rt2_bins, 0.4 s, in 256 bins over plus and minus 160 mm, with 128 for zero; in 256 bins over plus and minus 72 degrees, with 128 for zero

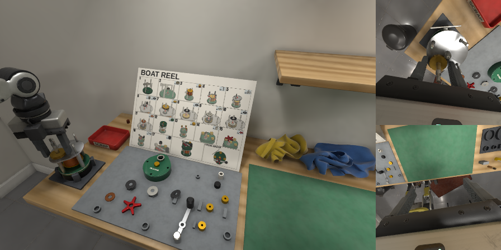R 370 -330 362, 0 0 -100, 0 -100 0, 110. L 416 475 113, 0 0 -100, 43 -90 0, 47. Base. Head 13 36. Camera 125 20 482, 79 18 -58, 23 -97 0

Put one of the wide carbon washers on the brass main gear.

0 128 128 128 128 128 128 0 128 128 150 128 128 128 146 128 128 128 128 128
